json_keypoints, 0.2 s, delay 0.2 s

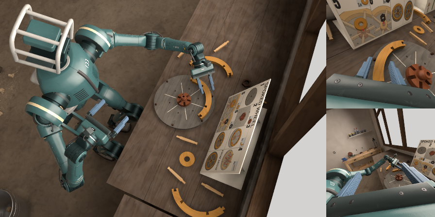R 390 -126 1144, 22 97 -7, 97 -22 -9, 110. L 641 241 854, 52 -59 -62, -75 -66 0, 46. Base. Camera 856 -411 2081, -28 35 -90, 91 41 -12
{"right": {"points": [364.2, -242.9, 1152.6, 327.1, -111.6, 1149.9, 453.3, -140.5, 1138.5]}, "left": {"points": [579.5, 312.4, 928.3, 616.5, 219.9, 853.8, 666.1, 262.9, 853.9]}, "base": [0.0, 0.0, 0.000]}

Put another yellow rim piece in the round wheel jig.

{"right": {"points": [364.1, -243.0, 1152.6, 327.0, -111.6, 1149.9, 453.3, -140.6, 1138.5]}, "left": {"points": [580.1, 312.7, 958.8, 617.1, 220.1, 884.4, 666.7, 263.2, 884.5]}}
